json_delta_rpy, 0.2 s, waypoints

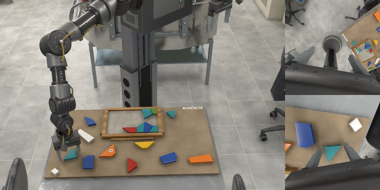R 255 -724 37, 0 0 -100, -35 -94 0, 72. L 379 79 437, 0 0 -100, 0 -100 0, 110. Base. Camera 1272 -1156 1172, -60 51 -61, 66 75 -2

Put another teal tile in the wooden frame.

{"right": {"position": {"x": 0.1, "y": -0.2, "z": -3.3}, "rotation": {"roll": -0.1, "pitch": -0.1, "yaw": 0.0}, "grip": 0.29}, "left": {"position": {"x": -0.2, "y": 0.2, "z": 0.0}}}
